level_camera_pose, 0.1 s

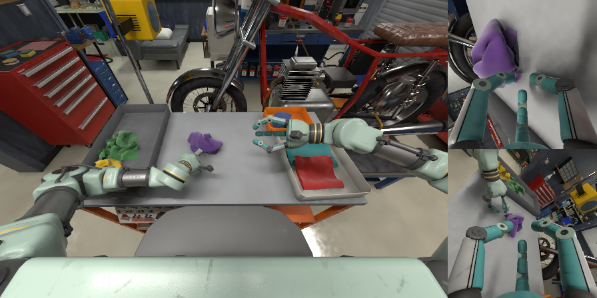R 115 367 349, -91 31 29, 19 -30 94, 36, tips 0 -26 146, 23 13 147, -23 13 147. L -129 568 388, 10 66 74, 41 65 -64, 30, tips 0 22 146, 20 -11 147, -20 -12 147. Base. Head 0 52. Camera 1487, 0 79 61, 100 0 0
R529592337409531529519470594036t500500500i500500500m500500500 L468642347510566574541565436030t500500500i500500500m500500500 B500500500 E500500

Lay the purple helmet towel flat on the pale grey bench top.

R529592337409531529519470594037 L468643348512564576558558443029i500500499m500500499
